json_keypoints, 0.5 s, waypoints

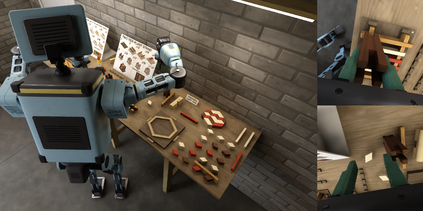R 462 -481 207, 0 0 -100, -59 -81 0, 46. L 464 91 168, 0 0 -100, 76 -65 0, 36. Base. Camera -680 -474 1076, 67 1 -74, 2 -100 0
{"right": {"points": [462.6, -481.5, 326.9, 481.6, -454.3, 207.0, 443.0, -507.6, 206.8]}, "left": {"points": [463.5, 91.1, 288.1, 485.0, 73.3, 168.1, 442.3, 109.3, 168.1]}, "base": [0.0, 0.0, 0.000]}

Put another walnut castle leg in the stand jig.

{"right": {"points": [463.0, -499.2, 325.6, 483.9, -473.4, 205.7, 441.6, -523.9, 205.5]}, "left": {"points": [463.7, 91.4, 285.6, 481.2, 76.7, 165.6, 446.2, 106.3, 165.7]}}
